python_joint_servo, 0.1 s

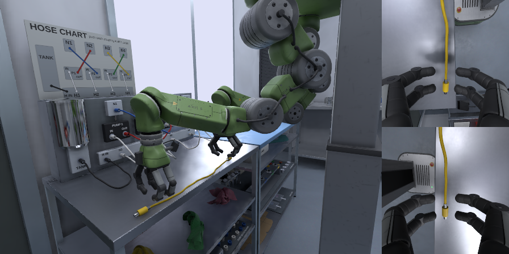R joints -49 -26 56 83 117 150 162, 297 51 884, 0 -3 -100, 100 9 -1, 34, tips 19 -25 131, 18 25 131, -18 25 131, -18 -25 131. L joints 48 -41 77 70 47 -131 -6, 297 443 885, 0 3 -100, -99 10 0, 34, tips 19 25 131, 18 -25 131, -18 -25 131, -18 25 131. Torso joints 747. Base. Camera -105 750 1163, 63 -75 -18, -77 -64 -5
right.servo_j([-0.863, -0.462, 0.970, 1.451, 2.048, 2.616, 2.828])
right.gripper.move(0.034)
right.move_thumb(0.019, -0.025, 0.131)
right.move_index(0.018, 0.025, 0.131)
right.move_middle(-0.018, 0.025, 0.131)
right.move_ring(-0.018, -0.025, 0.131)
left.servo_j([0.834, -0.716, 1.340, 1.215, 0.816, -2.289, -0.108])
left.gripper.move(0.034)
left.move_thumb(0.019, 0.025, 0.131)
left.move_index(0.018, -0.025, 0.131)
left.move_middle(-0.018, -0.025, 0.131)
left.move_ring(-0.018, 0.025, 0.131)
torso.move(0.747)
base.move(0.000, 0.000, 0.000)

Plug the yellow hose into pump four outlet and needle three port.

right.servo_j([-0.865, -0.428, 0.898, 1.470, 2.083, 2.575, 2.891])
right.gripper.move(0.024)
right.move_thumb(0.019, -0.020, 0.131)
right.move_index(0.018, 0.021, 0.131)
right.move_middle(-0.018, 0.021, 0.131)
right.move_ring(-0.018, -0.021, 0.131)
left.servo_j([0.842, -0.689, 1.296, 1.207, 0.789, -2.247, -0.143])
left.gripper.move(0.025)
left.move_thumb(0.019, 0.020, 0.131)
left.move_index(0.018, -0.021, 0.131)
left.move_middle(-0.018, -0.021, 0.131)
left.move_ring(-0.018, 0.021, 0.131)
